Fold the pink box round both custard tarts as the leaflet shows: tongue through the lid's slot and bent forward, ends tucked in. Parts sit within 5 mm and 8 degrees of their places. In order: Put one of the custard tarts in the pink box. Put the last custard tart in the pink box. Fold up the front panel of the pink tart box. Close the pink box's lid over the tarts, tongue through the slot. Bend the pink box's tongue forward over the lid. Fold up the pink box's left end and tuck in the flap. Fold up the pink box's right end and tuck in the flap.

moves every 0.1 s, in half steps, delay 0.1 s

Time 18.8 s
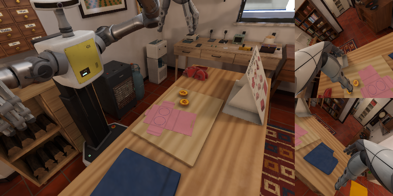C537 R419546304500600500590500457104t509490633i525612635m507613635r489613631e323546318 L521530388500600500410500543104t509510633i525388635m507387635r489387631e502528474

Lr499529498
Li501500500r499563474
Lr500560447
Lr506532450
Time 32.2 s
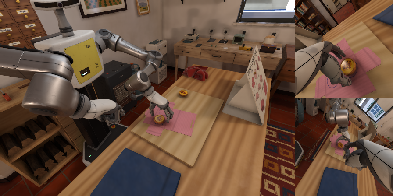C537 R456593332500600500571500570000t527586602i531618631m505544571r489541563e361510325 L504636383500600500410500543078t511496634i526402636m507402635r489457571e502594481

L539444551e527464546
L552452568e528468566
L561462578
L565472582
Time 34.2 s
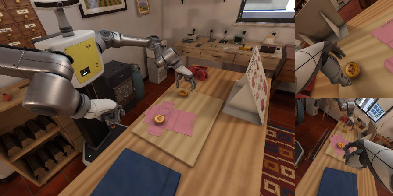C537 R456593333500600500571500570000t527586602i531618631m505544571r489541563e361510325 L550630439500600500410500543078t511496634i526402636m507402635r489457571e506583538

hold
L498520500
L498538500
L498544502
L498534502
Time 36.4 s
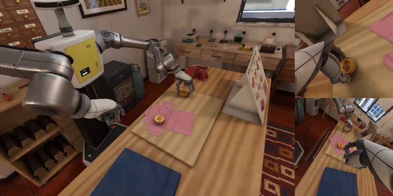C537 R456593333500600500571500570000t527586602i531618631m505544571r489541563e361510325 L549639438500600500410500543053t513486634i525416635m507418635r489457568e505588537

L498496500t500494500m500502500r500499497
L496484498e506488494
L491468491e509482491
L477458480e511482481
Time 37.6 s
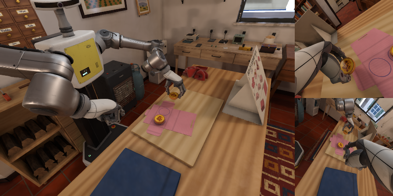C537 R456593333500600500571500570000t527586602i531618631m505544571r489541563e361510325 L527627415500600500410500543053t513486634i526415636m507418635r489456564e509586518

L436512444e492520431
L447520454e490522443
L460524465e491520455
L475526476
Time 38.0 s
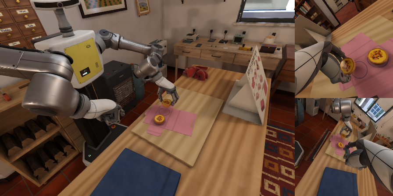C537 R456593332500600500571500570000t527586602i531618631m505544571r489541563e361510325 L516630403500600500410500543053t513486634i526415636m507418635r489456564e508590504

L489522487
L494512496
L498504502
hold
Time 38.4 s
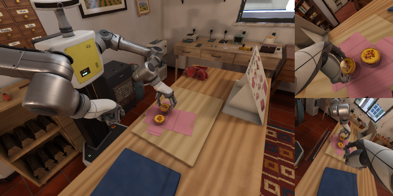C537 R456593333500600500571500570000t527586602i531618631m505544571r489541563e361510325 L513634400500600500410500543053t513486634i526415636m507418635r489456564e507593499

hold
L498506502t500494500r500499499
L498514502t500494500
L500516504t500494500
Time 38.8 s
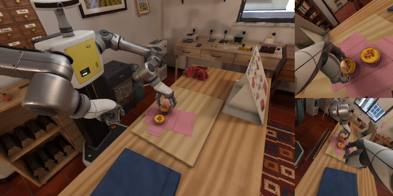C537 R456593333500600500571500570000t527586602i531618631m505544571r489541563e361510325 L513635400500600500410500543053t513486634i526415636m507418635r489455563e507593500

L500512504t500494499
L500510504
L498508504
hold
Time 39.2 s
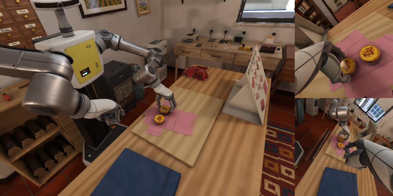C537 R456593333500600500571500570000t527586602i531618631m505544571r489541563e361510325 L513638401500600500410500543053t513485634i526415636m507418635r489455563e506595500

Lt500494500
Lt500494500
Lt500494500
Lt500495500i499503500m500501500
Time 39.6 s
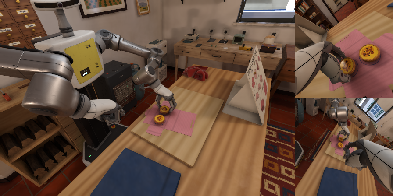C537 R456593333500600500571500570000t527586602i531618631m505544571r489541563e361510325 L513639401500600500410500543053t513485634i526415636m507418635r489455563e506596500

L500500502t500498500i500501500
Lt500501500i500499500m500499500
L498500504
Lt500501500i500499500m500499500
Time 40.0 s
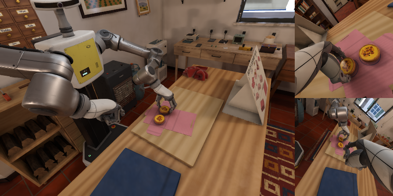C537 R456593333500600500571500570000t527586602i531618631m505544571r489541563e361510325 L513639401500600500410500543055t512487634i526414636m507417635r489455563e506596500

Lt500501500i500499500m500499500
L500498502t500503500i500497500m500497500
L500492502t499506500i500494500m500491500r500501502
L500484502t499508500i500491500m500488500r500502505
L500470502t499507500i500492500m500490500r500501506
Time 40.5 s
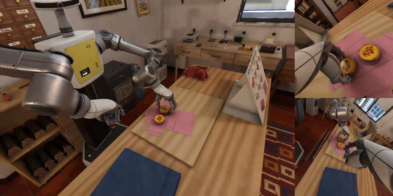C537 R456593333500600500571500570000t527586602i531618631m505544571r489541563e361510325 L513639401500600500410500543062t512490634i526411636m507413635r489455564e506596500

L498458502t500503500m500494500r500501505
L490452501r500500503e509472493
L482454501
L480464501r500500501
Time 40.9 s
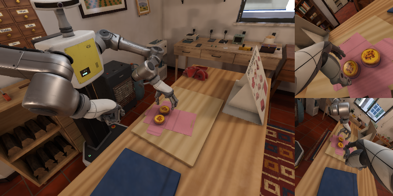C537 R456593333500600500571500570000t527586602i531618631m505544571r489541563e361510325 L512631401500600500410500543077t511496634i526403636m507403635r489457570e507592499

L480474499
L488486501
hold
hold
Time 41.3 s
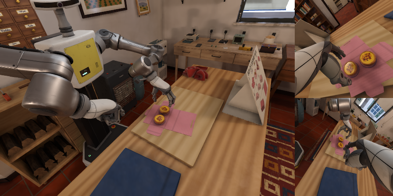C537 R456593333500600500571500570000t527586602i531618631m505544571r489541563e361510325 L509626400500600500410500543077t511496634i526403636m507402635r489457571e508589497

hold
R498496502
R492494493498502498500
R485490481
R476486466496506498500
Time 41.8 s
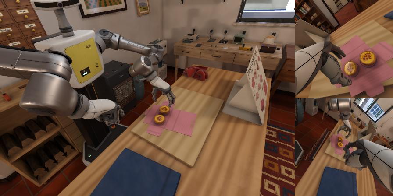C537 R456593331501600500572500570000t527586602i531618631m505544571r489541563e360510325 L509626400500600500410500543077t511496634i526403636m507402635r489457571e508589497

R467484452494508496500e464504498
R456482441492510495500e454508499
R448482434492512495500e442516496
R440486430492512493500e436528492
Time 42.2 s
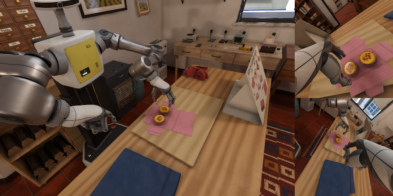C537 R449590320504600496576500565000t527586602i531618631m505544571r489541563e351512324 L509626400500600500410500543077t511496634i526403636m507402635r489457571e508589497

R435496426494514494500e432538492
R433508427496514494500e433554490
R434524438500512494500e437566486
R441540448502508494500e445580484
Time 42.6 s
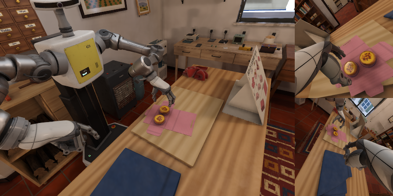C537 R436590304509599493582497558000t527586602i531618631m505544571r489541563e335522322 L509626400500600500410500543077t511496634i526403636m507402635r489457571e508590497

R454556463504506496500e459590481 L500498502
R473570478508504497500e475602480
R500576496510502495500e493610478
R523584512512500497500e514626475
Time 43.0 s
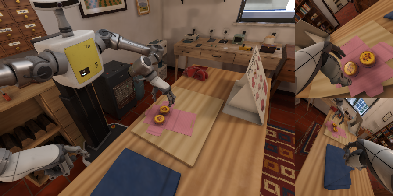C537 R429600297512599497583491554000t527586602i531618631m505544571r489541563e325541318 L509626400500600500410500543077t511496634i526403636m507402635r489457571e508589497

R552580527514496497500e538630472
R577578545514492497500e566628474
R596570560512488497500e584618479
R609560577510486499500
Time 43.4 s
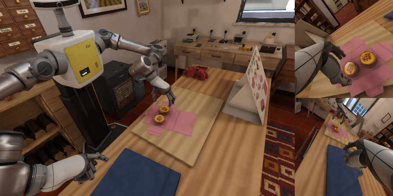C537 R441620303514599509581483556000t527586602i531618631m505544571r489541563e332567313 L509626400500600500410500543077t511496634i526403636m507402635r489457571e508589498

R614546590506482498500
R616532600502480498500
R611522605500478500500
R603512605498478500500e618540506
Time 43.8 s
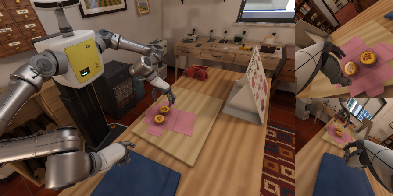C537 R465630322512598515573481566000t527586602i531618631m505544571r489541563e354586311 L509626400500600500410500543077t511496634i526403636m507402635r489457571e508589498

R592504598496480500500e610524509
R580496591494482498500e599518514
R565492580494484498500e585512516
R548494567494486500500e569508515
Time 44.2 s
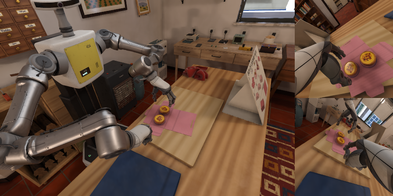C537 R482631339509599514564483575000t527586602i531618631m505544571r489541563e376592313 L509626400500600500410500543077t511496634i526403636m507402635r489457571e508589497

R533494548496490500500e551504511
R522494531498494498500
R509496517498498498500
hold
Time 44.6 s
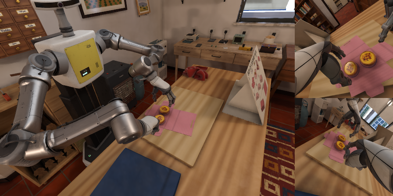C537 R490631350508599512557486581000t527586602i531618631m505544571r489541563e387593315 L509626400500600500410500543077t511496634i526403636m507402635r489457571e508589497

hold
hold
hold
Lt500501500i499499500m500502500
Lt499504500i497495500m499517495
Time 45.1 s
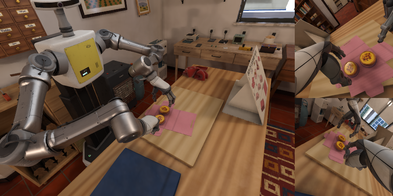C537 R490630350508599512557486581000t527586602i531618631m505544571r489541563e387593315 L509626400500600500410500543077t511496634i526403636m507402635r489457571e508589497

Lt499509500i494490500m498541476
Lt498512499i493488499m499543458
Lt499510499i494491499m501528458
hold
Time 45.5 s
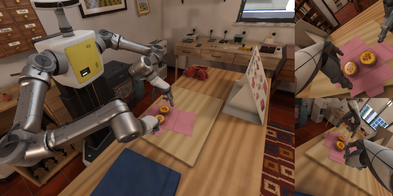C537 R490630350508599512557486581000t527586602i531618631m505544571r489541563e387593315 L509626400500600500410500543072t509507634i519390635m506448600r489457571e508589497

Lm501503490
Lm501500494
Lt500498500i499501500
R496500504 L496498502498500498500t501494501i500504501m500500497
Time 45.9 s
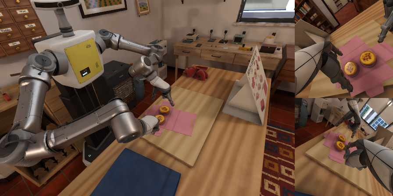C537 R490630350508599512557486581000t527586602i531618631m505544571r489541563e387593315 L509626400500600500410500543073t509510633i517389635m507453582r489457571e508589497

R492506503 L490494497494498498500t502491501i500507501
R492516505 L480494493494496498500t502490500i500507499
R495528508 L473498488494496498500t502490500i500504499
R499536508 L465502486492496497500t502490498i500503498
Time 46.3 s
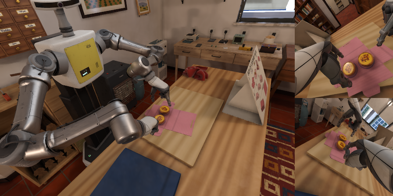C537 R489632351508599512557486581000t527586602i531618631m505544571r489541563e386594315 L507625399501600497409502542058t510500634i516399637m507453580r489457571e507590496

R501538508 L461504485492496499500t502490495i500505499
R501534508 L457504483494498498500t503490492i500508496
R500530506 L457504483494498498500t503491490i500509492
R498524502 L457508483492496497500t502491493i500509490e488514473
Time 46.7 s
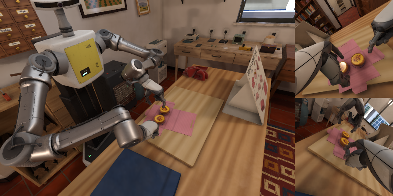C537 R489641352508599512557486581000t527586602i531618631m505544571r489541563e386598317 L499626394503600492408506540037t513485627i517409633m507453580r489457571e505594492

R498520502 L461512483492496497500t502491497i500509492
R498518502 L463514486494496498500i500509496
R500518504 L463518486494496500500i501510499
R500522504 L465522486494496500500i501510500
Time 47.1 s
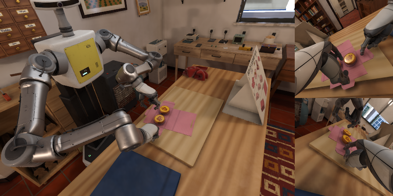C537 R489645352509599512557485581000t527586602i531620630m505544571r489541563e386600318 L491629390505599487407509536022t515475622i517421624m507453580r489457571e502598486

R500528504 L469526488494498498500t500498500i501507500
R500530504i500498502 L475526490492498497500t501496500i501505500
R498528504i500496503 L474530492492496497500t501496500i501504500
R498528506i499493504 L480530495492496497500t501495500i500503500
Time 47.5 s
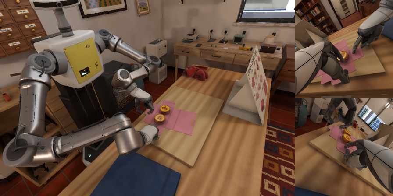C537 R489647352511598515557482580000t527586602i532629626m505544571r489541563e386602319 L484634387507598482407512534014t516472622i518431624m507453580r489457571e498603482

Ri499488505 L488528497492498497500t501495500e490518499
Ri498486506 L496524500t500499500e496510504
Ri498485507 L500520502498498500500t500496499i501506498m500500499r500500499e496508502
R498522506i498484507 L500512502t500498500i500501500m500499500r500500501
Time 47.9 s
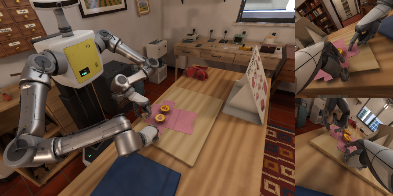C537 R489647352512598516557480580000t527586602i532630626m505544571r489541563e385603319 L482640386509597479406515532009t517468622i518433624m507453580r489457571e496607482

Ri498483508 Lt500496499i500503499r500500499
Ri498482508 Lt500500501i499498501m500500501r500500501
Ri498480508
Ri498480508 Lt500501500
Ri498479508 Li500499500
Ri498477509
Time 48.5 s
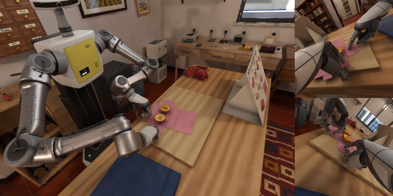C537 R489647352512598517557479580000t527586602i532628627m505544571r489541563e385603319 L482641386509597479406515531006t517466622i518434624m507453580r489457572e495608482

Ri497476509 L502500500
Ri497475509
Ri497471509
Ri497470509
Ri497469509
L504502502
R496532500i497469509 L508510503
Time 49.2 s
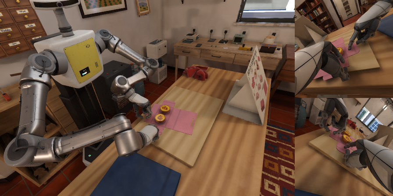C537 R490647352512598517557479580000t527586602i532625628m505544571r489541563e385603319 L482641386509597479406515531007t517466622i518433624m507453580r489457572e495608482

R494538498i496468509 L514516501
R494540498i496467509 L520512497
R496540498 L522504493
L516496493
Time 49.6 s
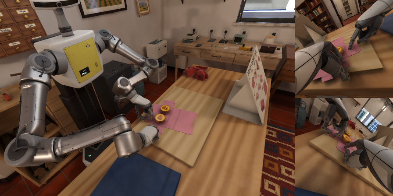C537 R490647352513597518557478579000t527586602i532627628m505544571r489541563e385603319 L484643386509597479406515531006t517466622i518433624m507453580r489457572e495609483

L508494497
Ri495465509
L504496500t501495500
Ri495464509
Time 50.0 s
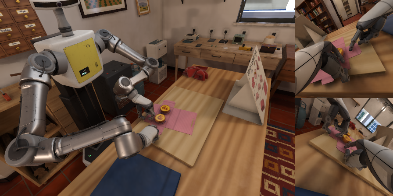C537 R490647352513597519556477579000t527586602i533627628m505544571r489541563e385604320 L486643385509597479406515531010t516469623i518433624m507453580r489457572e496608483

Lt501494499
L504500498t501493498
Ri495464509 L506502498
L508502499t502492498
Lt502491497
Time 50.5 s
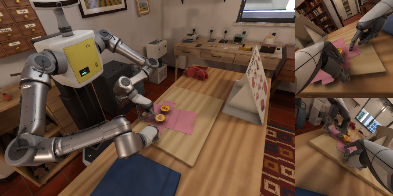C537 R490647352513597519556477579000t527586602i532626628m505544571r489541563e385604320 L486643385509597479406515531010t516469624i518433624m507453580r489457572e496608483

L508498499t502490497
L508496499t502489497
L508492499t502488496
L510488497t503487496
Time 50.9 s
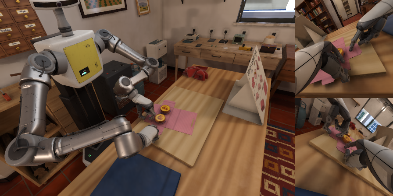C537 R490647352513597519556477579000t527586602i532626628m505544571r489541563e385604320 L486642385509597479406515531011t516470624i518433624m507453580r489457572e496608483

L512484495t503486495e508484499
L514482493e510482497
L510482495t500499500
L508482497t499507503
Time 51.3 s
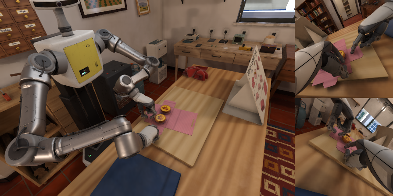C537 R490647352513597519556477579000t527586602i532626628m505544571r489541563e385603320 L488640385509597479406515531000t518459620i518433624m507453580r489457572e497605483

L510482497t499508503
L514486495
Ri495464509 L521488491
L525492490
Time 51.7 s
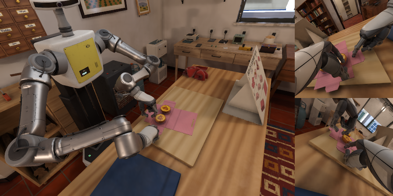C537 R490647352513597519556477579000t527586602i532626628m505544571r489541563e385604319 L490636383509597479406515531006t517465622i518433624m507453580r489457572e498603482

L527496490
L527500490
L523496489
L508478497e508482497
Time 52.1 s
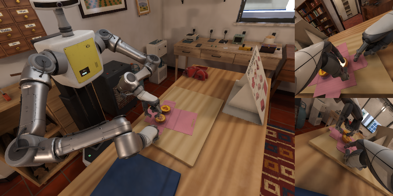C537 R490647352513597519556477579000t527586602i532626628m505544571r489541563e385604319 L495635381509597479406515531006t517465622i518433624m507453580r489457572e499602482

L496464502
L494472504
hold
hold
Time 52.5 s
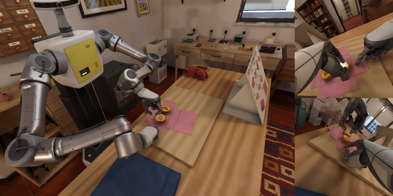C537 R490647352513597519556477579000t527586602i532626628m505544571r489541563e385604319 L496630381509597479406515531006t517465622i518433624m507453580r489457572e500599481

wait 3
L502502498
hold
hold
L500500502
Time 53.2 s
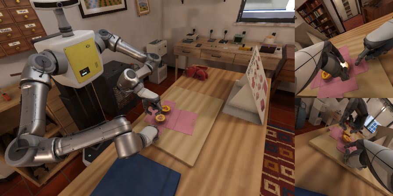C537 R490647352513597519556477579000t527586602i532626628m505544571r489541563e385604319 L495630380509597479406515531006t517465622i518433624m507453580r489457572e500599480

L491502507500502500500
L481506515500504500500
L465516522
L454528525e490526507
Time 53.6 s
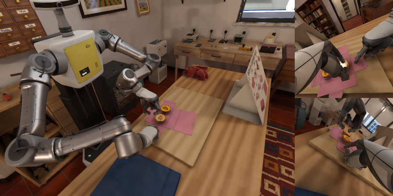C537 R490647352513597519556477579000t527586602i532626628m505544571r489541563e385604319 L493630382509597479407516533006t517465622i518433624m507453580r489457572e500599481

L454540523e488528507
L467546520e487528509
L483544513e489524509
L496536506
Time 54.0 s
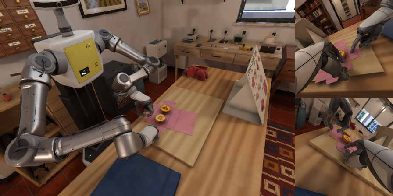C537 R490647352513597519556477579000t527586602i532626628m505544571r489541563e385604319 L484639387509597479407516533006t517465622i518433624m507453580r489457572e497605483

L502526500
L506518498
L514508493
L521502491
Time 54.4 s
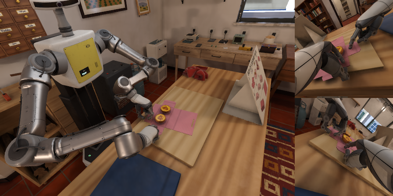C537 R490647352513597519556477579000t527586602i532626628m505544571r489541563e385604320 L484643387509597479407515533006t517465622i518433624m507453580r489457572e496608484

L516500493
L508498497t500499500
hold
Lt501496499
